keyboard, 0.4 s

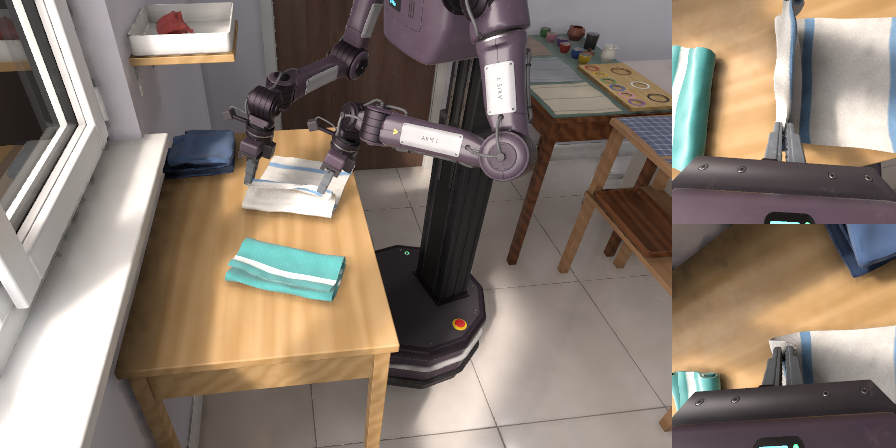R -220 732 1080, -27 96 -7, 25 14 96, 5. L -30 731 1034, -39 92 -4, 25 15 96, 4. Base. Camera 1577, 0 64 77, 100 0 0

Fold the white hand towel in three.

R> a9 r6 s38 i7 l2 z2 L> a8 r4 s40 i7 l2 x4
